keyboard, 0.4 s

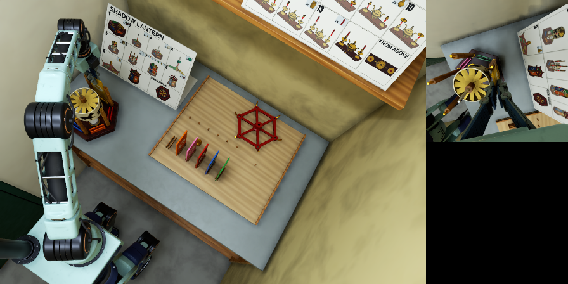R -331 1118 644, 1 100 -1, 54 0 84, 4. Base. Camera 1321, 11 93 34, 99 -12 0

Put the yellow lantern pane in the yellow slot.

> f14 x4
